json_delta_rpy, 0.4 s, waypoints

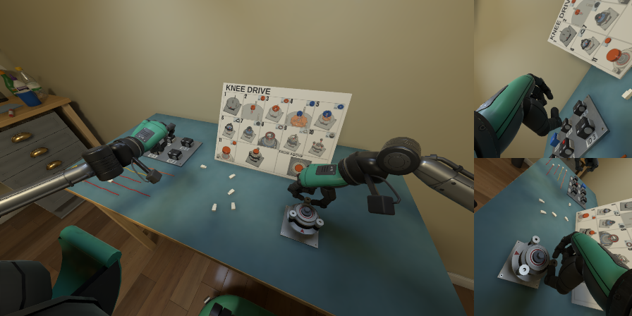R 418 -38 67, -1 -2 -100, 14 99 -2, 8, tips 17 30 107, 18 61 107, 7 45 62, -10 43 56, -22 42 51. L 457 435 141, 63 34 -70, -78 24 -58, 9, tips 18 -30 107, 18 -64 108, 6 -44 74, -10 -40 66, -22 -39 59. Base. Head 22 36. Camera 134 33 454, 67 30 -67, 37 -93 -5

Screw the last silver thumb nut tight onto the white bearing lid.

{"right": {"position": {"x": 0.5, "y": 3.6, "z": 1.0}, "rotation": {"roll": 1.2, "pitch": -0.1, "yaw": 54.0}, "grip": 0.09, "thumb": {"thumb_x": 0.2, "thumb_y": -0.4, "thumb_z": 0.0}, "index": {"index_x": -1.0, "index_y": 0.6, "index_z": 1.0}, "middle": {"middle_x": 0.0, "middle_y": -1.0, "middle_z": 5.0}, "ring": {"ring_x": 0.0, "ring_y": -2.0, "ring_z": 5.0}, "little": {"little_x": 1.0, "little_y": -2.0, "little_z": 4.0}}, "left": {"position": {"x": 0.5, "y": 0.2, "z": -0.4}, "thumb": {"thumb_x": 0.6, "thumb_y": 0.1, "thumb_z": -0.1}, "index": {"index_x": 0.0, "index_y": -0.2, "index_z": -0.1}, "middle": {"middle_x": -0.1, "middle_y": -0.1, "middle_z": 0.2}, "ring": {"ring_x": -0.2, "ring_y": -0.2, "ring_z": -0.6}, "little": {"little_x": 0.4, "little_y": 0.0, "little_z": -0.3}}, "base": {"forward": 0.1, "left": -0.1, "turn_left": 0.0}}
